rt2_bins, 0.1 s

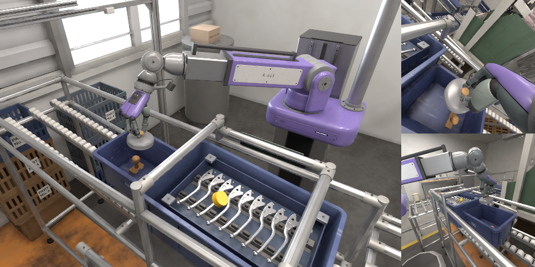R 587 -385 1099, -6 -2 -100, 100 0 -6, 13, tips 15 33 122, 23 63 123, 6 59 122, -8 29 65, -16 31 57. Camera 1078 197 1603, -68 -46 -57, -57 82 0

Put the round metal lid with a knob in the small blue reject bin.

0 129 125 109 128 128 128 255 128 128 128 128 128 128 128 128 128 128 128 128 128 128 128
